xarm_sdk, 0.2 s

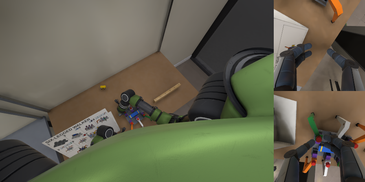R 297 17 106, 0 -1 -100, 53 -85 1, 22, tips 0 -20 145, 12 19 146, -12 19 146. L 105 105 116, 0 1 -100, -81 -59 -1, 40, tips 0 29 146, 12 -28 147, -12 -28 147. Base. Camera 85 -17 1006, 36 -12 -92, -32 -95 0
right.set_servo_cartesian([297.3, 17.5, 106.4, 179.7, 0.1, 31.7])
right.set_gripper_position(146)
right.move_thumb(0.0, -19.9, 145.4)
right.move_index(11.5, 18.8, 146.3)
right.move_middle(-11.5, 18.8, 146.5)
left.set_servo_cartesian([105.2, 105.3, 116.1, -179.6, 0.2, -53.8])
left.set_gripper_position(271)
left.move_thumb(0.0, 29.2, 145.7)
left.move_index(11.5, -28.3, 147.0)
left.move_middle(-11.5, -27.8, 146.9)
base.move(0.0, 0.0, 0.0)

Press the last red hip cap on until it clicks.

right.set_servo_cartesian([295.6, 20.8, 97.1, 179.7, 0.0, 31.7])
right.set_gripper_position(147)
right.move_thumb(0.0, -19.9, 145.0)
right.move_index(11.5, 19.1, 146.3)
right.move_middle(-11.5, 19.4, 146.6)
left.set_servo_cartesian([105.4, 104.8, 115.8, -179.6, 0.2, -53.8])
left.move_thumb(0.0, 29.6, 145.7)
left.move_index(11.5, -28.5, 146.9)
left.move_middle(-11.5, -27.9, 146.8)
base.move(0.0, 0.1, 0.0)
